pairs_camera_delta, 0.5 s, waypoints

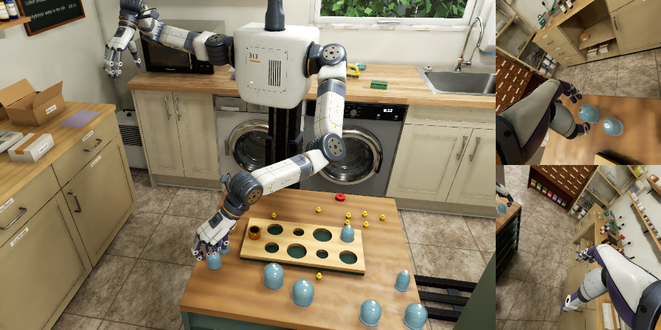R -420 -335 1214, 2 83 55, -42 51 -75, 96, tips 15 -12 123, 21 106 124, 4 106 125, -13 107 122, -28 104 102. L -101 245 997, 2 83 55, 89 -27 37, 52, tips 15 -13 124, 24 -80 125, 6 -80 125, -10 -40 66, -22 -39 60. Base. Camera 818, -2 -83 -55

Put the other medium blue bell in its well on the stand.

R: position x=+0 y=+0 z=+0 thumb thumb_x=+0 thumb_y=+0 thumb_z=+0 | L: position x=+1 y=+26 z=+17 rotation rx=-0.1 ry=-0.1 rz=+0.0 grip=+1 thumb thumb_x=+0 thumb_y=+0 thumb_z=+0 index index_x=+0 index_y=+0 index_z=+0 middle middle_x=+0 middle_y=+0 middle_z=+0 ring ring_x=+0 ring_y=+0 ring_z=-1 little little_x=+0 little_y=+0 little_z=+0 | base forward=+0 left=+0 turn_left=+0.0
